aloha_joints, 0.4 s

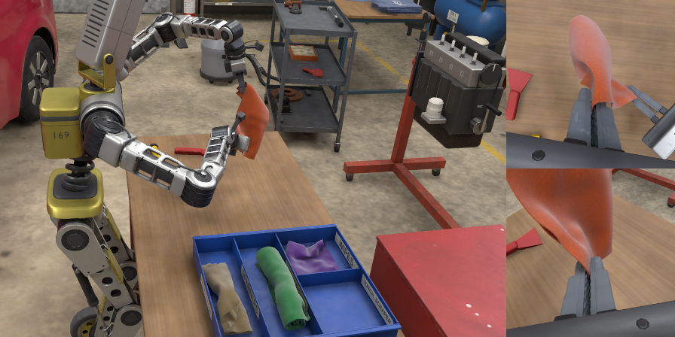R joints 71 35 -79 108 57 -39 21, 501 36 213, 46 71 -54, 84 -54 1, 3. L joints 122 27 -101 81 106 -90 45, 519 129 380, 25 1 -97, -12 -99 -4, 3. Torso joints 434. Base. Camera 67 -1705 1130, 24 84 -49, 97 -23 7
[2.137, 0.479, -1.771, 1.420, 1.845, -1.572, 0.789, 0.02, 1.232, 0.609, -1.373, 1.880, 0.987, -0.686, 0.369, 0.03, 0.434, 0.000, 0.000, 0.000]

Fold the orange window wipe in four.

[2.089, 0.487, -1.757, 1.429, 1.821, -1.543, 0.549, 0.00, 1.331, 0.651, -1.429, 1.819, 1.292, -0.710, 0.109, 0.05, 0.433, 0.000, 0.000, 0.000]
